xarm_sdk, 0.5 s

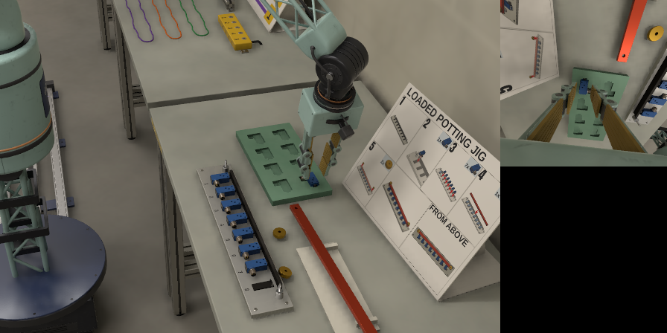R 746 -554 919, 0 25 -97, -100 -2 0, 38. Base. Camera 179 -1823 1957, 24 76 -60, 96 -29 2
arm.set_servo_cartesian([746.1, -554.0, 919.1, -179.8, 14.2, -89.1])
arm.set_gripper_position(181)
base.move(0.0, 0.0, 0.0)

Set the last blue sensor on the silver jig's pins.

arm.set_servo_cartesian([746.0, -553.8, 894.6, -179.9, 14.3, -89.6])
base.move(0.0, 0.1, 0.0)
